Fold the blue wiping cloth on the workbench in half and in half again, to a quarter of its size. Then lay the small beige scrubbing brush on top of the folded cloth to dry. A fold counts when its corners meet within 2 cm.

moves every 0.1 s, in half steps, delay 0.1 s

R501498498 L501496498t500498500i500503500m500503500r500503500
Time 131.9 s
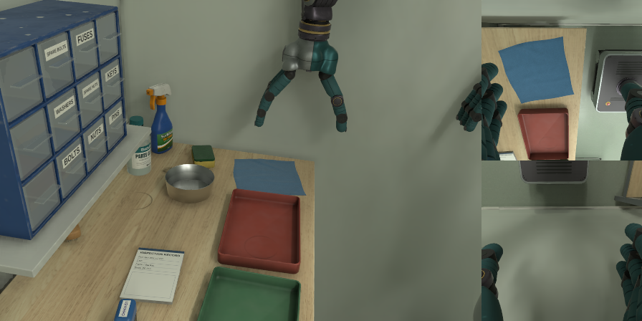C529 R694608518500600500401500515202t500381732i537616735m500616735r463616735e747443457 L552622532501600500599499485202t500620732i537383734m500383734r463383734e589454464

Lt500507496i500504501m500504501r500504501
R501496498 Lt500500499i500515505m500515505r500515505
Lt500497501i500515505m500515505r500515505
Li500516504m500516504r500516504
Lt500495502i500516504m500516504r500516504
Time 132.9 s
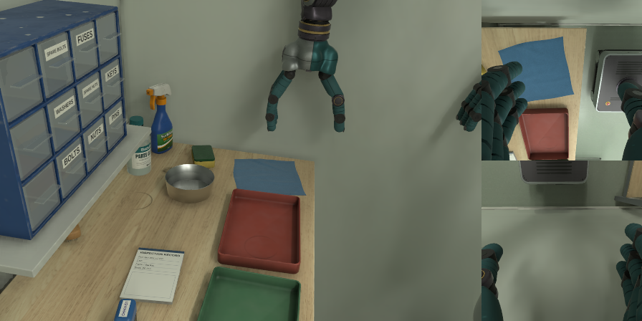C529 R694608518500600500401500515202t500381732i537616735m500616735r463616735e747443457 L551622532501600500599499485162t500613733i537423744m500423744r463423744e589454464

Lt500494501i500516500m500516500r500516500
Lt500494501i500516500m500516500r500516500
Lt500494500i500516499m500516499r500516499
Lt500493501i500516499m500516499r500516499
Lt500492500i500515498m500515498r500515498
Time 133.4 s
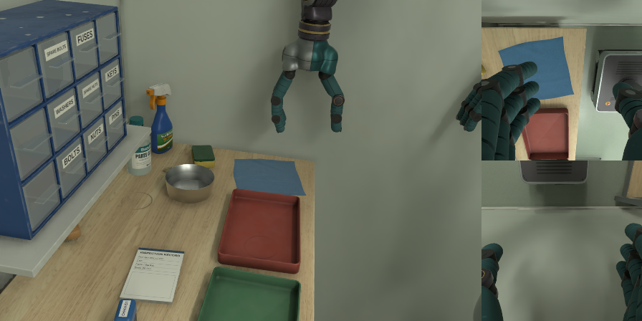C529 R694608518500600500401500515202t500381732i537616735m500616735r463616735e747443457 L552622532501600500599499485128t500604734i537449743m500449743r463449743e589454464

L503492495t500491501i500515498m500515498r500515498
L505492495t500491500i500515497m500515497r500515497
Lt500490500i500515497m500515497r500515497
Lt500491499i500515496m500515496r500515496
Lt500491499i500515496m500515496r500515496
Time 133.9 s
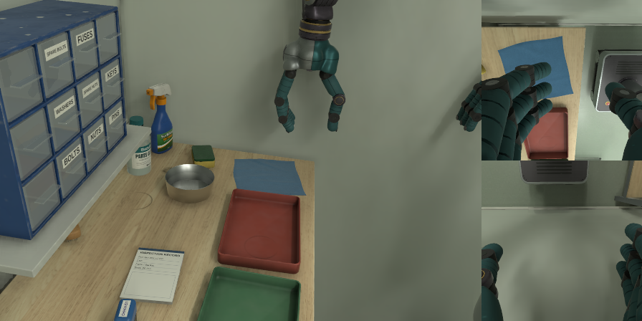C529 R694608518500600500401500515202t500381732i537616735m500616735r463616735e747443457 L552621532501600500599499485090t500591735i537472739m500472739r463472739e589454463

Lt500491499i500512496m500512496r500512496
L501498496500514500500t500490498i500508497m500508497r500508497
L500502492500532500500t500490498
L499506490500550500500t500492498
L499508488502562500500
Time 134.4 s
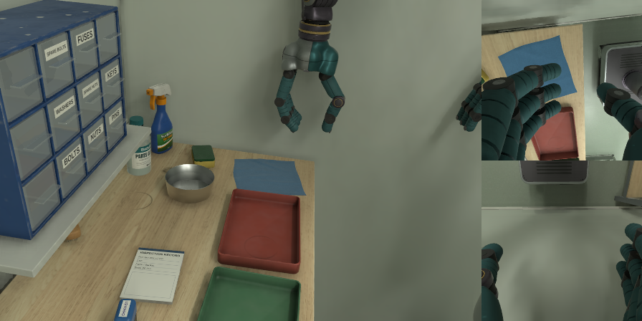C529 R694608518500600500401500515202t500381732i537616735m500616735r463616735e747443457 L552622531501600500595499470061t500576733i537487735m500487735r463487735e589454463

L497510486502568500500
L497510486500570500500
L497510486500572502500
L497510486500572502500
L496510484500570500500
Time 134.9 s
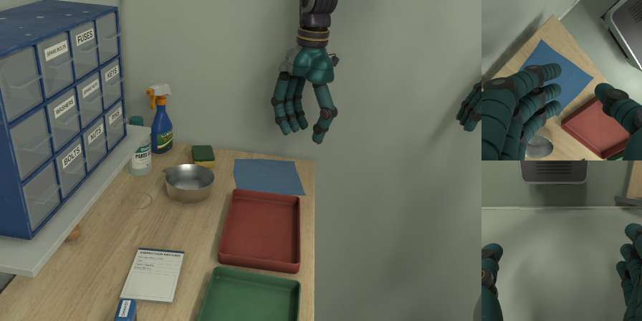C529 R694608518500600500401500515202t500381732i537616735m500616735r463616735e747443457 L551626529500600500558500419057t500573732i537487735m500487735r463487735e585456462

L496510484500570500500
L495512489500572500500
L496514491499572502500
L495518495493570504500
L495522497489570507500
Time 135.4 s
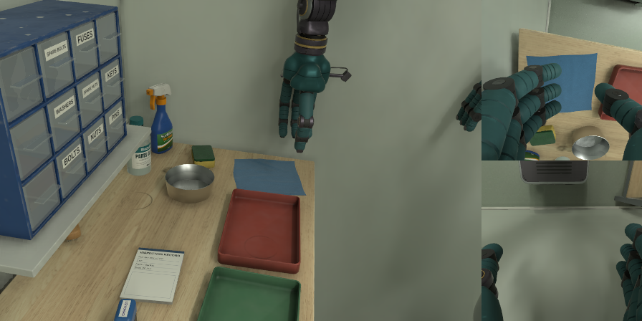C529 R694608518500600500401500515202t500381732i537616735m500616735r463616735e747443457 L549630526499600499496498400057t500573732i537487735m500487735r463487735e581458461

L496524501490570509500
L498524500490570511500
L498526500490570511500
L498526500490570511500e490522527
L496526499490570511500
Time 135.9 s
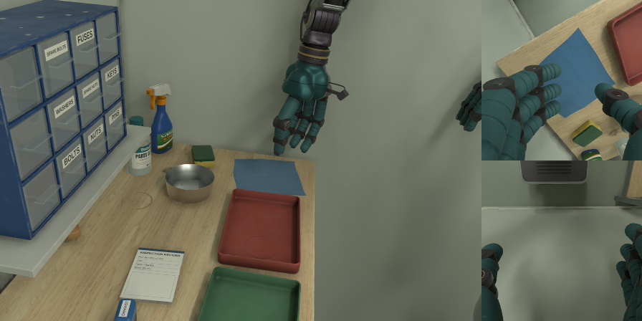C529 R694608518500600500401500515202t500381732i537616735m500616735r463616735e747443457 L547638526489599492436487424057t500573732i537487735m500487735r463487735e579462467

L494524500490568511500
L496526499489566513500
L498530499490562517500
L501532498491550523500
L507536496491536529500
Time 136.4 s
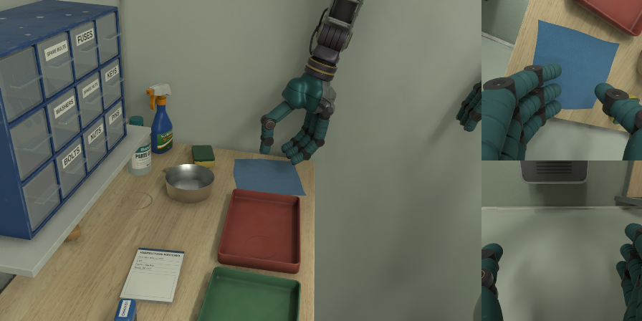C529 R694608518500600500401500515202t500381732i537616735m500616735r463616735e747443457 L545646527474596493407473475057t500573732i537487735m500487735r463487735e579466474

L508534498496526532500
L508530498497520530500
L505518497499512521500
hold
hold
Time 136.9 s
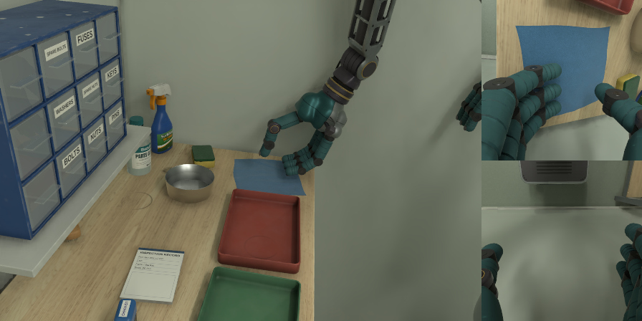C529 R694608518500600500401500515202t500381732i537616735m500616735r463616735e747443457 L545654526453588497412453495057t500573732i537487735m500487735r463487735e587472489

hold
L503498497
L501506498
L501516496
L499522494
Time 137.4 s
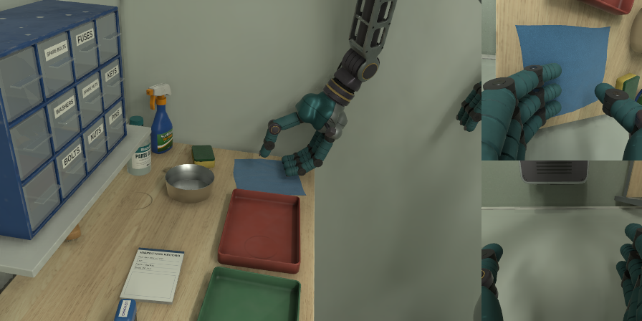C529 R694608518500600500401500515202t500381732i537616735m500616735r463616735e747443457 L545655526453588497412453494057t500573732i537487735m500487735r463487735e587473490

L499520494
L500518494
L504518493
L519510495500506500500
L536500495500512500500
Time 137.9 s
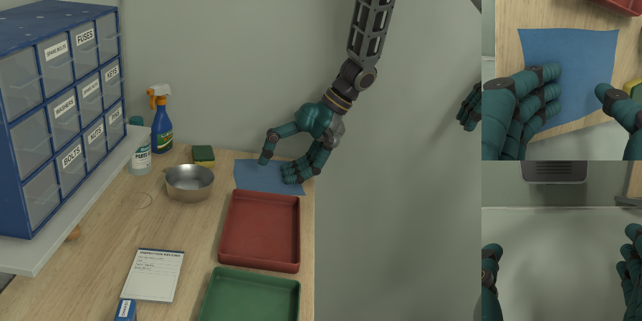C529 R694608518500600500401500515202t500381732i537616735m500616735r463616735e747443457 L545661525453588497412453495056t500573732i537489734m500489734r463489734e586478494

L546498494500516500500
L546498492500516500500
L546498492500516500500
L546498492500516500500
L544500493500514500500
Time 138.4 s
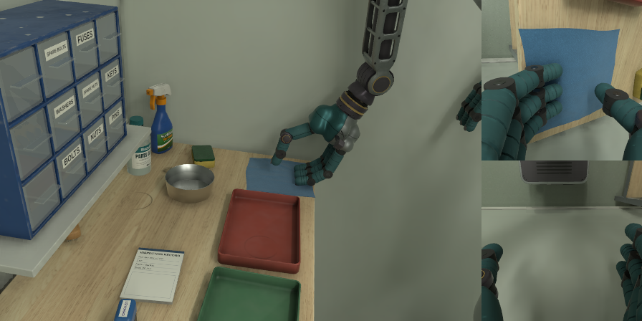C529 R694608518500600499401500515202t500381732i537616735m500616735r463616735e747443457 L555661525452588503412452507055t500573732i537489734m500489734r463489734e588477495

L537500493500512498500
L526500495500508498500
hold
L503498497
hold
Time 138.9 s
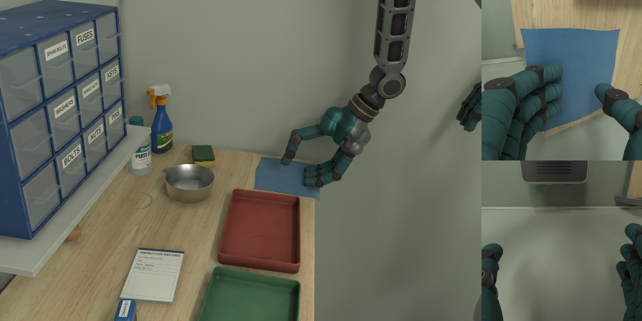C529 R694608518500600500401500515202t500381732i537616735m500616735r463616735e747443457 L561662524453588507413452513055t500573732i537489734m500490733r463489734e590476496

hold
hold
L503498497
L505496497
L509482494
L515468492
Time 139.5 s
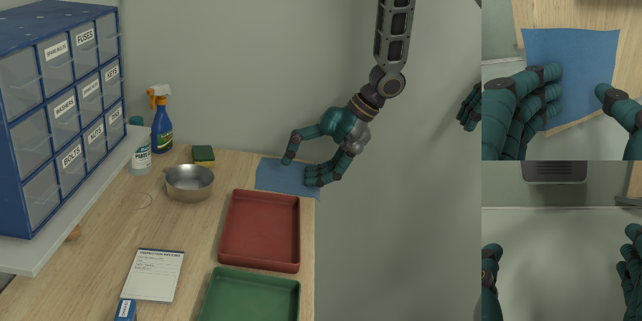C529 R694608518500600500401500515202t500381732i537616735m500616735r463616735e747443457 L562661524453588507413453513055t500573732i537489734m500489734r463489734e590476495

L539472490
L566490485e516502513
L575512487
L565528489
L538550494
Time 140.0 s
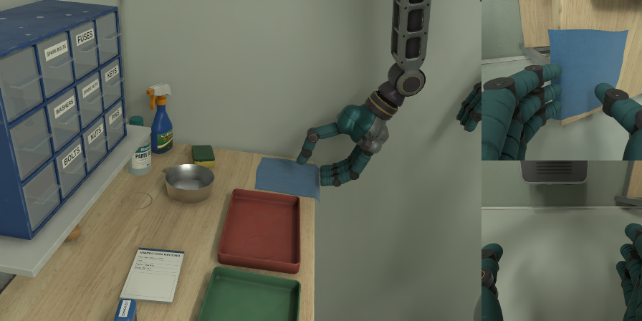C529 R695608518500600500401500515202t500381732i537616735m500616735r463616735e747443457 L575659522453588507413453513056t500573732i537488734m500488734r463488734e593474495

L511560495
L485546498
L469520502
L465496501
L473486501
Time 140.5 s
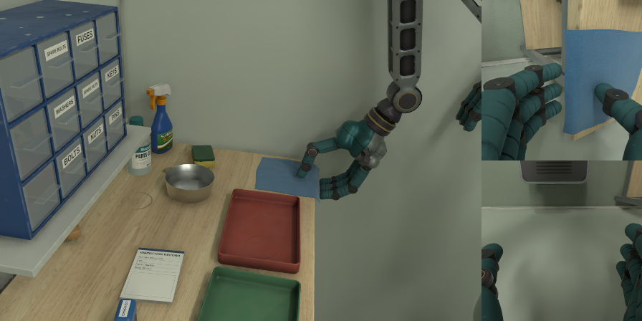C529 R694608518500600500401500515202t500381732i537616735m500616735r463616735e747443457 L573670522453588506413452513057t500573732i537488734m500488734r463488734e592485505

L486476502
L494472501
L500472500
L501474498
L501482498
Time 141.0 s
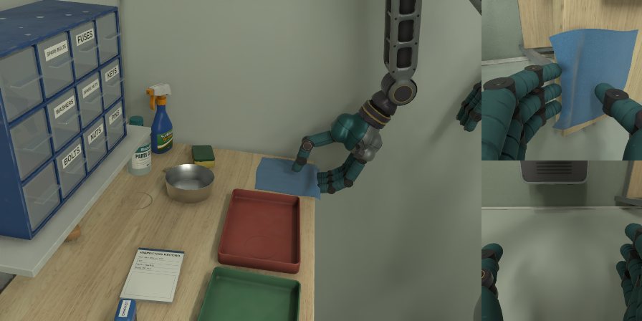C529 R694608518500600499401500515202t500381732i537616735m500616735r463616735e747443457 L570665523454588507413453513057t500573732i537488734m500488734r463488734e591480500

L501490498
hold
hold
Lt500492500
Lt500481501
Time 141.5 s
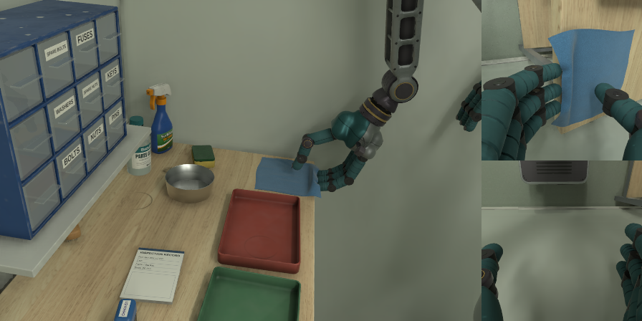C529 R694608518500600500401500515202t500381732i537616735m500616735r463616735e747443457 L570664522453588506413453513056t500572732i537488734m500488734r463488734e591478499

Lt500482501
Lt500483501
Lt500483500
Lt500483499
Lt500483499
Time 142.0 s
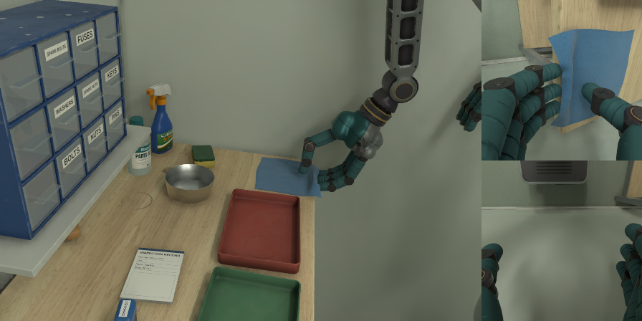C529 R694608518500600500401500515202t500381732i537616735m500616735r463616735e747443457 L570664522453588506413453513031t500547733i537488734m500488734r463488734e591478499

Lt500484498
Lt500484498
Lt500484498
Lt500485498
Lt500485497
